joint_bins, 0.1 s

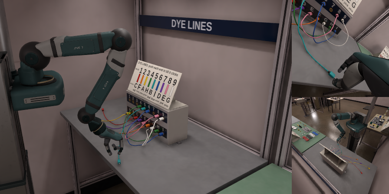R joints 13 75 138 -70 0, 346 -52 62, 0 0 -100, 97 -23 0, 13, tips 15 27 124, 15 67 125, 7 44 75. Torso joints 904. Base. Camera 89 -1151 737, 34 88 -34, 93 -36 -1

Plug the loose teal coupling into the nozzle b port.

126 133 120 131 128 35 128 128 128 128 128 128 128 128 128 128 128 128 128
